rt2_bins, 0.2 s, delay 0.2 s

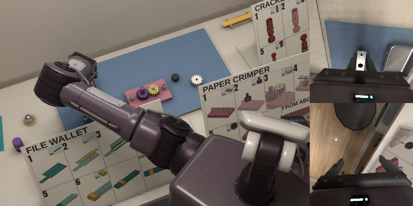R 374 43 912, 0 0 -100, 0 100 0, 110. L 180 648 839, 0 0 -100, 51 86 -1, 26. Base. Camera -363 -91 2345, 40 33 -85, 61 -79 -2

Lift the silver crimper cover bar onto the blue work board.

0 128 128 128 128 128 128 0 128 128 126 127 129 128 157 128 128 128
